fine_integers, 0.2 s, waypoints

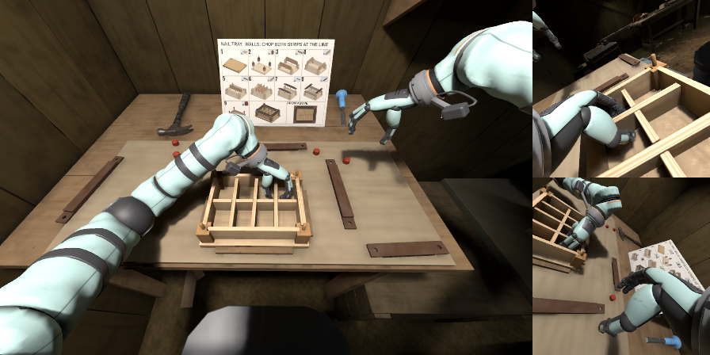R 516 -240 185, 0 0 -100, 57 82 0, 60, tips 13 3 105, 20 75 105, 6 75 105. L 424 -25 47, -34 -1 -94, -4 100 0, 18, tips 13 -24 105, 20 -55 105, 6 -54 105. Base. Head 1 42. Camera 154 -1 461, 63 1 -77, 1 -100 0
51562,-23999,18480,-9458,-29948,-52,6007,1299,272,10452,2009,7532,10521,555,7546,10500,42352,-2486,4705,578,-27950,60,1765,1280,-2409,10453,2020,-5485,10523,574,-5383,10503,0,0,0,93,7331

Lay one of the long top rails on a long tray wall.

51570,-23984,18473,-9456,-29948,-50,6056,1314,277,10455,2005,7492,10521,550,7505,10501,42364,-2485,4954,578,-27949,62,1689,1279,-2459,10456,1998,-5447,10520,570,-5349,10503,22,-3,1,106,7327
